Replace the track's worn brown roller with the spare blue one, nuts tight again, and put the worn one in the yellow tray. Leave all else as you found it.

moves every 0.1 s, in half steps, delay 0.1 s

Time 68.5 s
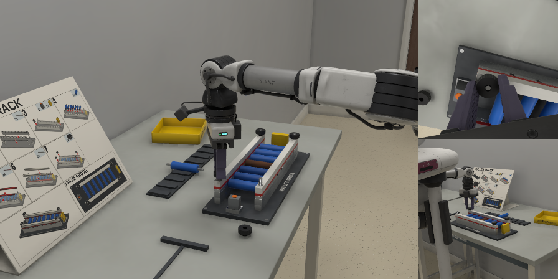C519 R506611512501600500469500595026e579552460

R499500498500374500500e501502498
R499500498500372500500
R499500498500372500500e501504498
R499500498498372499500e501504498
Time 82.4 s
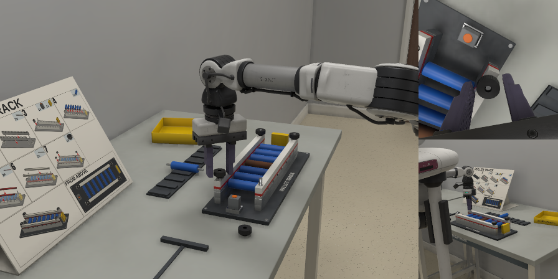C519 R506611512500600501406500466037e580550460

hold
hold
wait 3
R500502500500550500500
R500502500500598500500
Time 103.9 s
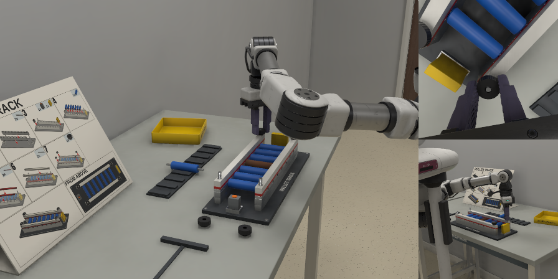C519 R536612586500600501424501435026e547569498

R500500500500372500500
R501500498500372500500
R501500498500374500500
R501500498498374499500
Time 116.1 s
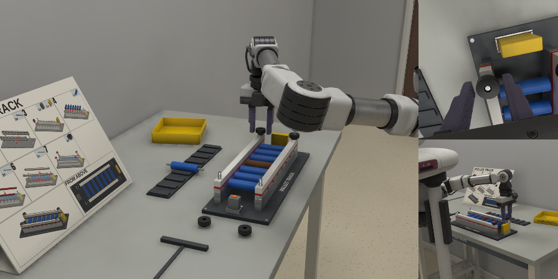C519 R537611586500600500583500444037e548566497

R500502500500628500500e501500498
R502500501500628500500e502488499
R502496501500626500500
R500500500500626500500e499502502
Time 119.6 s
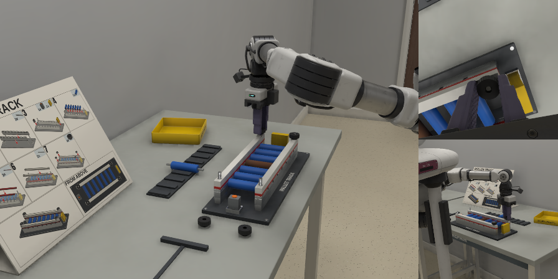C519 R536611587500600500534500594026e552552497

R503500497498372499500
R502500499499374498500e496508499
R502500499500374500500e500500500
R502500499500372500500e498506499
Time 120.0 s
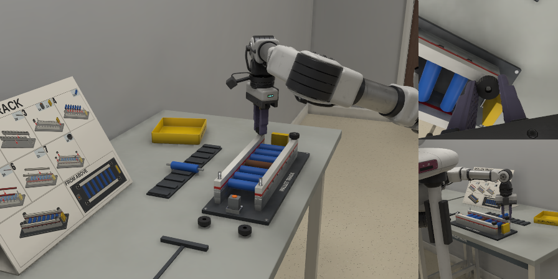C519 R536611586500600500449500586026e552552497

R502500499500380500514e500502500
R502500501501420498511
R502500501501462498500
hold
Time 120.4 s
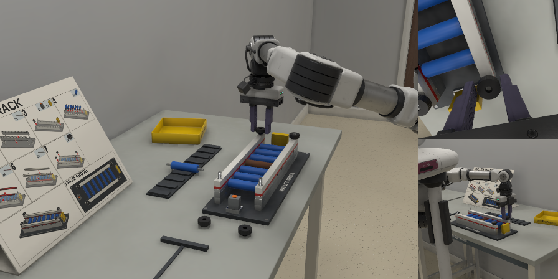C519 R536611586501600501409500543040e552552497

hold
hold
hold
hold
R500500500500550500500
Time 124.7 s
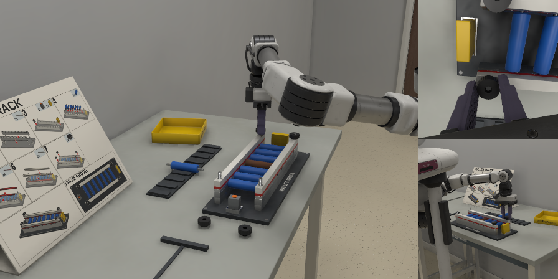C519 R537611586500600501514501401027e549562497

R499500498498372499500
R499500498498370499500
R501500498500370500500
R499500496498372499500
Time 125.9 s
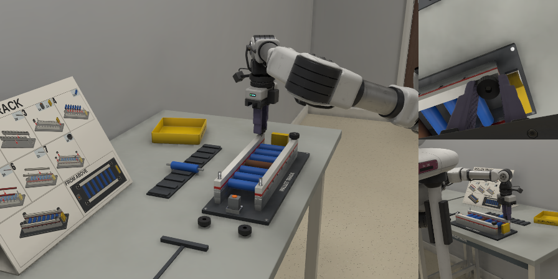C519 R536611587500600500531500595027e552551497

R503500497501372498500e500502500
R502500499501372498500e496512501
R502498499498372499500e499500502
R502498499498372499500
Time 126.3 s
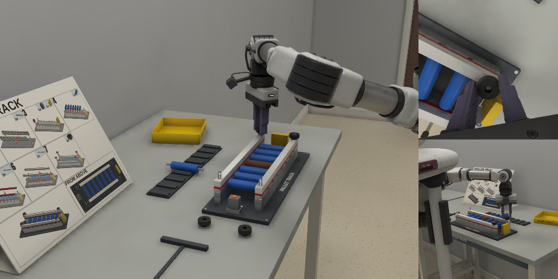C519 R536611586500600500445500584027e552552497

R502496499500380500500
R502496501500420500500
hold
hold
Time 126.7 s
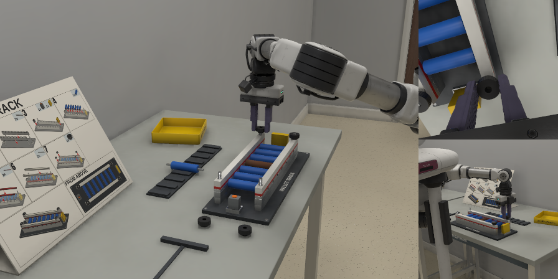C519 R536610586500600500409500540027e554547498

hold
R500490500e494512498
R500480500e492518498
R500470500e492520500
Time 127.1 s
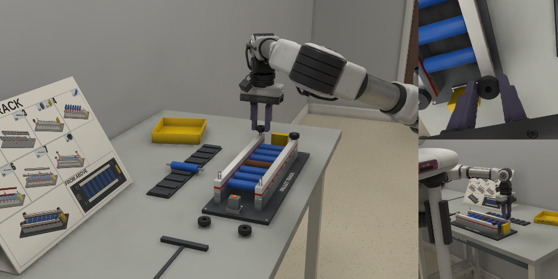C519 R536608586500600500409500541027e553549497

R499470502500502500500e495510503
R496478507500516500500
R491490516500534500500
R480496532500566500500
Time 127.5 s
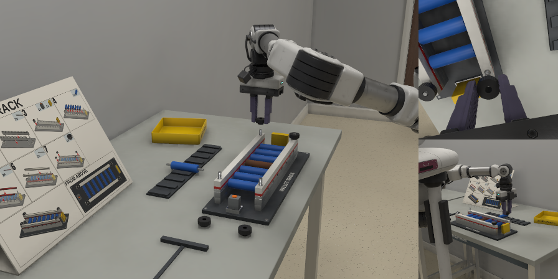C519 R535604588500600500414500551027e552551499

R473498544500592500500
R465496555500610500500
R465496556500616500500e480518563
R468502553499610502500
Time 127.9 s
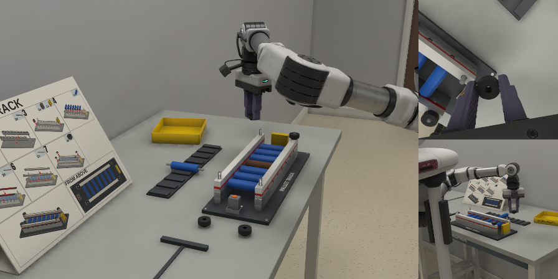C519 R529603598501600500468501595027e547556510

R471518548501598502500
R480544534502574501500
R486568521500554500500
R490584512500536500500
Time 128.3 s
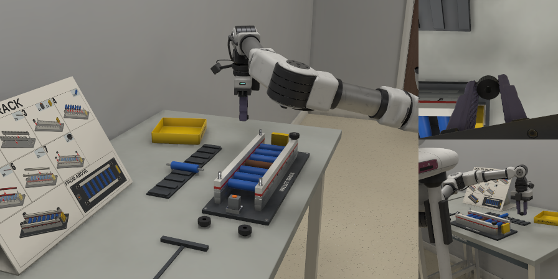C519 R525611605501600500522500598027e544562517

R493590510500528500500
R496576507502520501500
R496556505502512501500
R498532501499506502500
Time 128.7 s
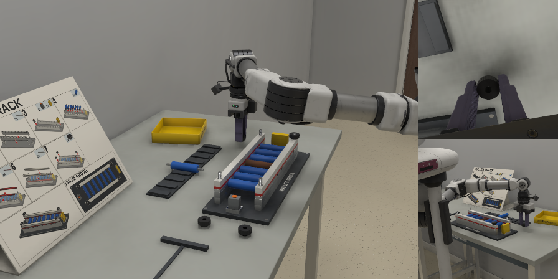C519 R524626607501600500537500593027e543570518

R500518500
R502508501500500500500
R500502500
hold
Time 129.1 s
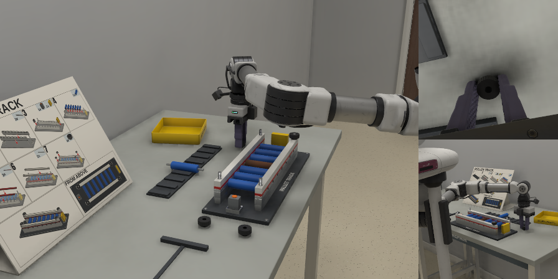C519 R524628607500600500538500593027e542571518

hold
hold
R500500500500500500515
R500500500500500500513
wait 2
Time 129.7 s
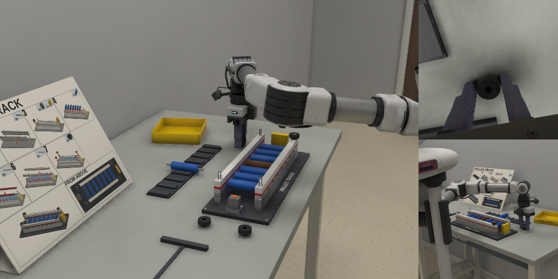C519 R523628607500600500538500593040e542571518

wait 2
R500494500
R500484500
R500474500
R500468500
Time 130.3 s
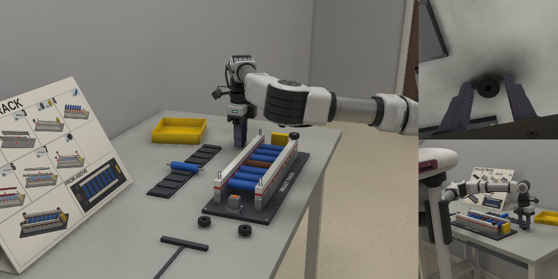C519 R523626607500600500538500593040e543569518

R502462499500508500500
R505458497500522500500
R507442496500546500500
R510420493500574500500
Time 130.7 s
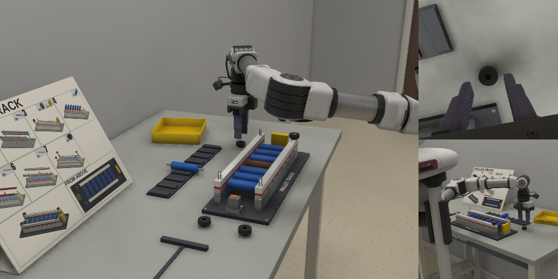C519 R524619606500600500547500588040e543566518

R518414487500596500504e506476495
R525434478500610500500e505488483
R531464472500618500500e508478471
R535484466500622500500e509484463
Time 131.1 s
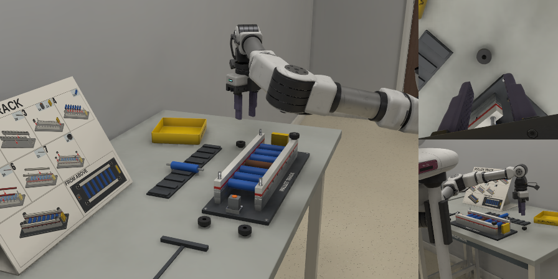C519 R528604603500600500592500539040e545561514

R539494466498622499500e507496462
R541500466498622499500e509494461
R541502466498622499500e509498463
R540502464500624500500e509502461
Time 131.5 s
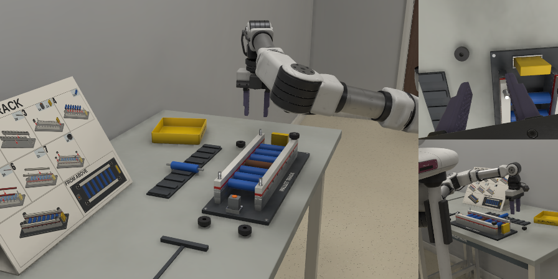C519 R536603596499600500590501457044e546559507

R538500463501624498500e511498462
R540500464499622498500e509506463
R541498466498622499500e512496466
R542500469500622500500e511500468
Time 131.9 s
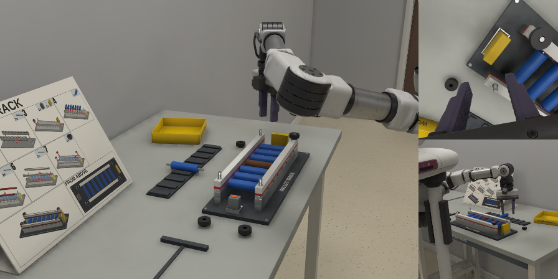C519 R544603589499600500526500403044e548560499

R541498466500622500500e514494467
R543498467500624500500e513498468
R541498466498620499500e513498468
R539500467498616499500e513500470
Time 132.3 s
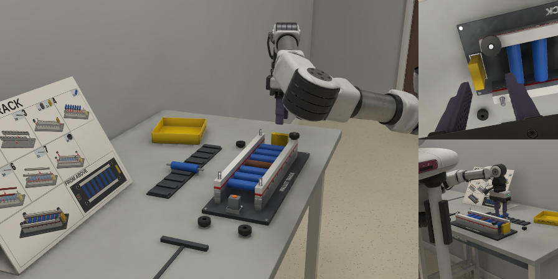C519 R553602582499600501444500417044e551559492

R533500474499598498500e507508475
R522500481500572500500
R514500489500542500500
hold
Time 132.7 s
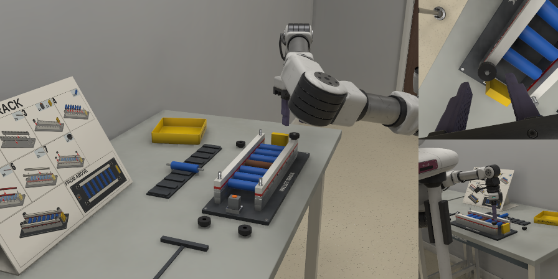C519 R558602577500600501406500465044e552562489

hold
hold
R500512500500502500500
R500526500500504500500
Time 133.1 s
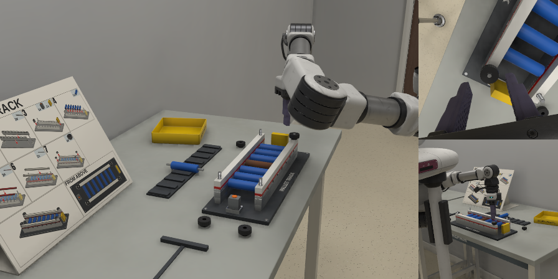C519 R559603577500600501405500469044e552562489

R498540499
R498544499500502500500
R498536499
R500522500
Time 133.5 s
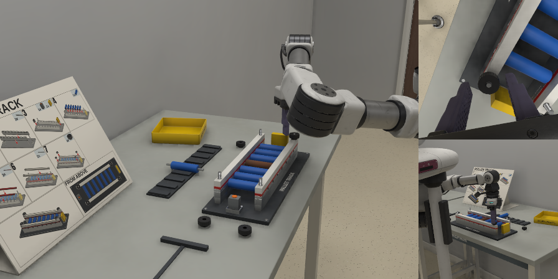C519 R559611577500600501404500471044e552567488

R500510500
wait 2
R500500500500500500460
R500500500500500500460
R500500500500500500460
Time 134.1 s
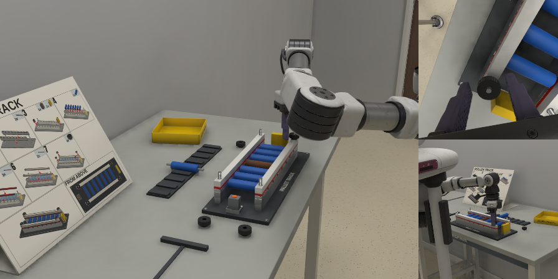C519 R559612577500600501404500471044e552567488

hold
R500500500500500500462
hold
hold
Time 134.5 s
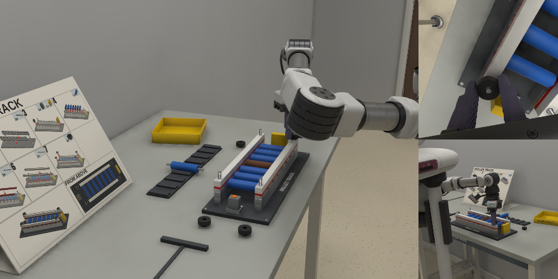C519 R558612577500600501404500471026e552567488

hold
R499498502500450500500
R499498502500402500500
R499498502500374500500
R499498502500372500500
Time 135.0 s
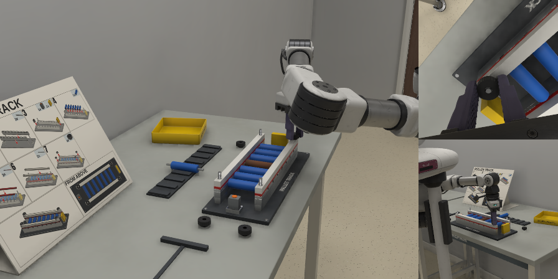C519 R559612577500600500433500426026e553562487

R498498501500372500500
R498498499500372500500e520444495
R498498499500372500500e515460498
R498498499500372500500e509480498
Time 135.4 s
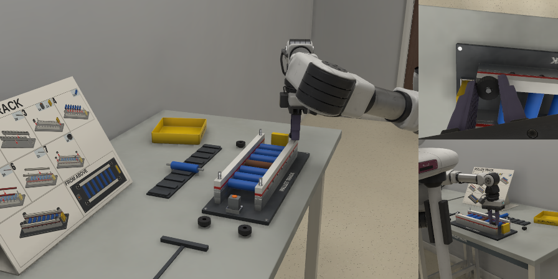C519 R559612577500600500515500401026e556553487

R498498499500372500500e502494499
R499498498500372500500e502496499
R499498498500372500500e501500498
R499498498500372500500e502498499
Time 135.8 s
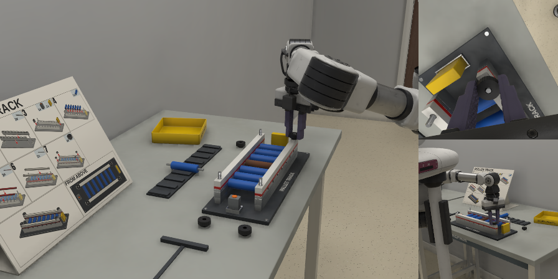C519 R559612577500600500586500449026e556552487

R499498498500372500500e498508499
R499498496500372500500e502498501
R499498496500374500500e498506499
R499498496498374499500e502492499
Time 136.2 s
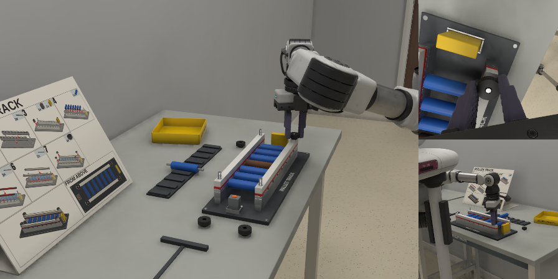C519 R558612578500600500594500535026e556552487

R501498496498372499500e499502498
R501498496500372500500e502496499
R501498496500372500500e500502500
R501498496500372500500e504492499
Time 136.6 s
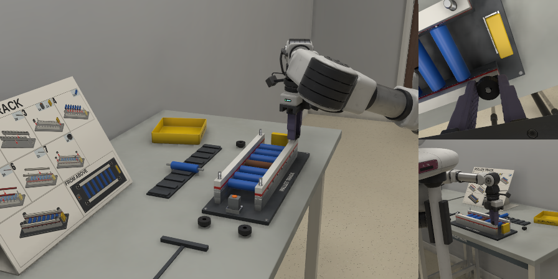C519 R558612577500600500533500595026e556552487

R501498496501372498500e500504500
R502498499501374498500e502496499
R502498499500374500500e496508499
R502498499500380500515e502496501
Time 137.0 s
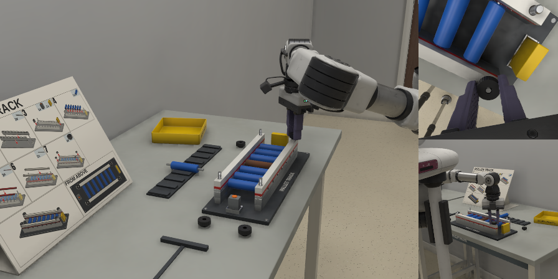C519 R558612577500600500447500585026e556552487

R502498499500418500511
R502498501500462500500
hold
hold
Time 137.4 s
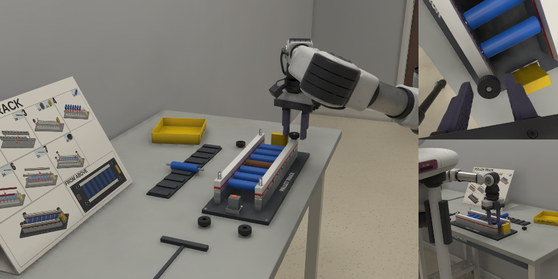C519 R558612577500600500420500560038e557550487

hold
hold
hold
R501500498500548500500
R501500498500598500500e484544499
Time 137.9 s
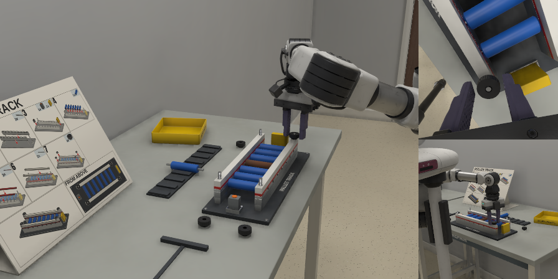C519 R558612577500600500426500568037e557551487

R500502500500626500500
R499502502500626500500
R499500502500626500500e483548508
R500498500500626500500
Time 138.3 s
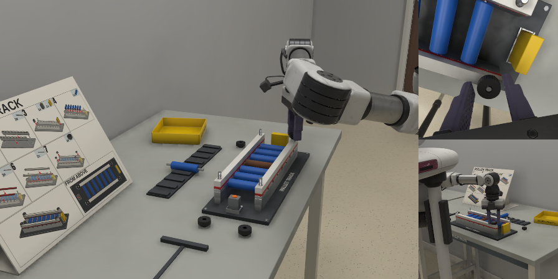C519 R558612577500600500505500600037e553562487

R500500500500628500500
R500500500500628500500e497510503
R500500500500628500500
R498498499499626502500e501494502
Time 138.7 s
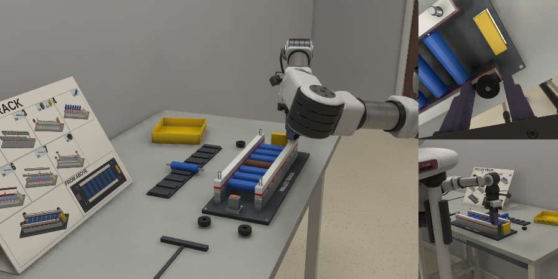C519 R558612577500600500581500559037e552566488

R500500500500628500500e500500500
R500500500500628500500e500500500
R500500500500626500500e501500496
R500502500500626500500
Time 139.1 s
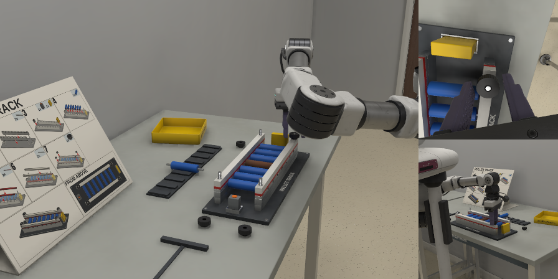C519 R559612577500600500597500475037e552566488

R500500500500626500500e501498496
R500500500500628500500e500500500
R500498500500628500500e502490499
R502500501500628500500e501498498
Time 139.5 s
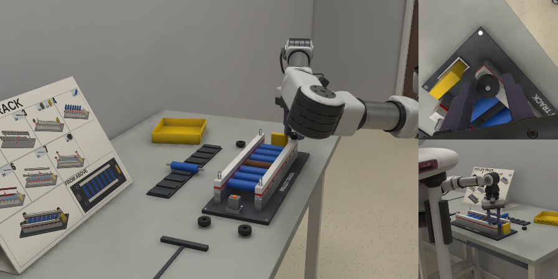C519 R559612577500600500541500409037e552567488

R500500500500626500500
R500500500500626500500e500500500
R500500500500628500500e500500500
R500498500500628500500e502490499
